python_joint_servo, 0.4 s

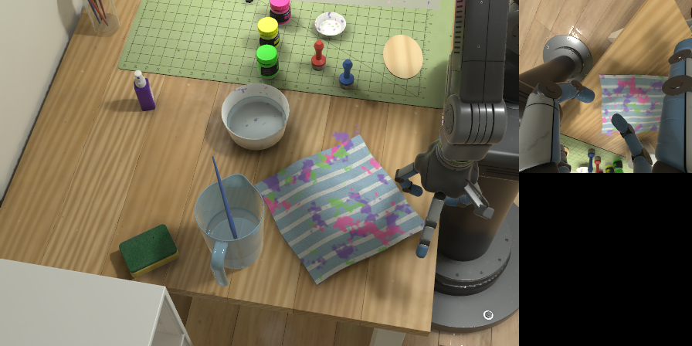R joints 16 24 91 135 141 -51 -73, 162 296 110, 10 -1 -99, 99 -8 10, 39, tips 0 -31 134, 112 0 131, 0 24 132, -115 0 129. Camera 278 918 1226, 15 -48 -86, -98 -19 -6
arm.servo_j([0.271, 0.415, 1.588, 2.363, 2.459, -0.896, -1.275])
arm.gripper.move(0.039)
arm.move_thumb(0.000, -0.031, 0.134)
arm.move_index(0.112, 0.000, 0.131)
arm.move_middle(0.000, 0.024, 0.132)
arm.move_ring(-0.115, 0.000, 0.129)

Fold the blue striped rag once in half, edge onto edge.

arm.servo_j([0.233, 0.417, 1.544, 2.369, 2.444, -0.876, -1.263])
arm.gripper.move(0.034)
arm.move_thumb(0.000, -0.025, 0.132)
arm.move_index(0.115, 0.000, 0.128)
arm.move_middle(0.000, 0.026, 0.132)
